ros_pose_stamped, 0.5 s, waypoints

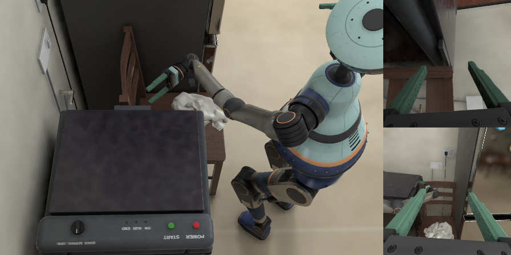R 281 -231 1262, 74 66 -14, 66 -75 -5, 80. L 573 363 945, 3 100 -9, 1 9 100, 80. Camera -126 1014 2263, 31 -42 -85, -73 -68 7
right_pose: {position: {x: 0.2811, y: -0.2307, z: 1.2617}, orientation: {x: -0.713, y: -0.252, z: -0.606, w: 0.247}}
right_gripper: {position: 0.0800}
left_pose: {position: {x: 0.5727, y: 0.3627, z: 0.9454}, orientation: {x: 0.015, y: 0.737, z: 0.676, w: 0.006}}
left_gripper: {position: 0.0795}

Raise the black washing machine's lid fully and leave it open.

right_pose: {position: {x: 0.2811, y: -0.2305, z: 1.2618}, orientation: {x: -0.713, y: -0.252, z: -0.606, w: 0.247}}
left_pose: {position: {x: 0.5633, y: 0.4044, z: 0.9534}, orientation: {x: -0.015, y: 0.739, z: 0.673, w: -0.021}}
